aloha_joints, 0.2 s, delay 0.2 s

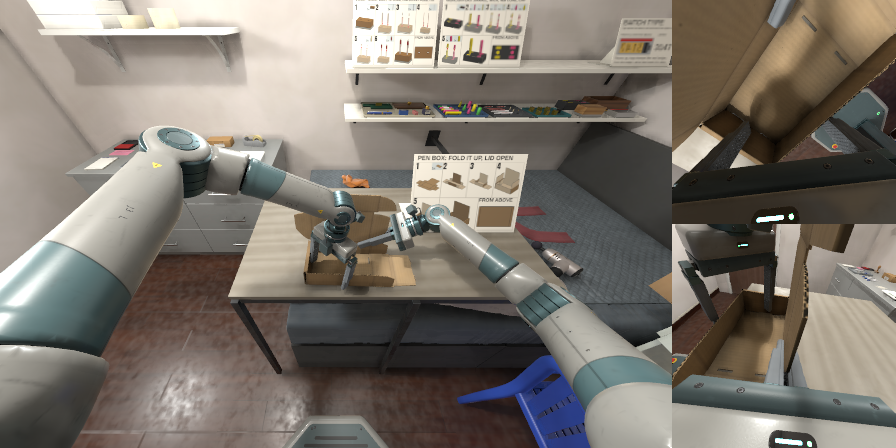R joints 46 34 -49 77 -69 65 -73, 664 -90 58, 1 89 -46, 100 -1 0, 3. L joints 95 9 -119 95 -86 69 41, 563 23 36, -2 13 -99, -68 -73 -8, 127. Torso joints 753. Base. Head 0 43. Camera 138 -1 643, 73 0 -68, 0 -100 0
[1.666, 0.163, -2.079, 1.653, -1.506, 1.206, 0.708, 1.00, 0.801, 0.592, -0.858, 1.338, -1.200, 1.137, -1.279, 0.02, 0.753, 0.000, 0.000, 0.000, 0.001, 0.749]

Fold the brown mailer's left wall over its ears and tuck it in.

[1.667, 0.258, -2.050, 1.735, -1.551, 1.114, 0.720, 1.00, 0.806, 0.592, -0.862, 1.320, -1.201, 1.159, -1.297, 0.00, 0.753, 0.000, 0.000, 0.000, 0.000, 0.750]
